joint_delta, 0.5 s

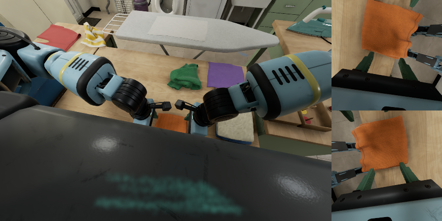R joints 131 21 -126 130 78 -44 16, 325 -44 876, 0 24 -97, 100 4 1, 70. L joints 110 39 -106 138 72 -69 13, 307 97 876, 1 -20 -98, -100 -3 0, 70. Torso joints 434. Base. Head 11 63. Camera 161 12 1324, 45 9 -89, 20 -98 0

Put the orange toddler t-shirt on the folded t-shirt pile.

R500505502508493494532500 L502505499500503504474500 B498500500 E501500
